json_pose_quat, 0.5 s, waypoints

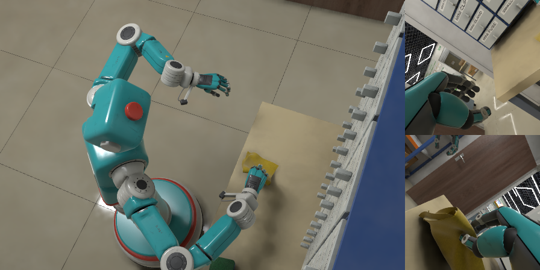R 398 -201 63, 39 40 -83, 58 59 56, 1, tips 11 26 81, 14 37 83, 3 37 83, -9 30 81, -19 32 72. L 402 51 105, 41 -22 -88, -77 43 -47, 22, tips 10 -15 82, 14 -47 83, 3 -47 82, -8 -47 80, -19 -48 72. Camera 230 -578 1268, 5 41 -91, 92 -37 -12
{"right": {"position": [0.398, -0.201, 0.063], "rotation": [0.109, 0.359, 0.886, 0.272], "gripper": 0.001, "thumb": [0.011, 0.026, 0.081], "index": [0.014, 0.037, 0.083], "middle": [0.003, 0.037, 0.083], "ring": [-0.009, 0.030, 0.081], "little": [-0.019, 0.032, 0.072]}, "left": {"position": [0.402, 0.051, 0.105], "rotation": [0.124, -0.493, 0.836, -0.207], "gripper": 0.022, "thumb": [0.010, -0.015, 0.082], "index": [0.014, -0.047, 0.083], "middle": [0.003, -0.047, 0.082], "ring": [-0.008, -0.047, 0.080], "little": [-0.019, -0.048, 0.072]}}

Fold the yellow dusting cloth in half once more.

{"right": {"position": [0.379, -0.221, 0.043], "rotation": [0.125, 0.354, 0.875, 0.305], "gripper": 0.000, "thumb": [0.012, 0.038, 0.076], "index": [0.013, 0.028, 0.080], "middle": [0.003, 0.032, 0.081], "ring": [-0.009, 0.030, 0.080]}, "left": {"position": [0.402, 0.052, 0.105], "rotation": [0.125, -0.489, 0.837, -0.211], "gripper": 0.023, "thumb": [0.010, -0.014, 0.082], "little": [-0.019, -0.047, 0.072]}}
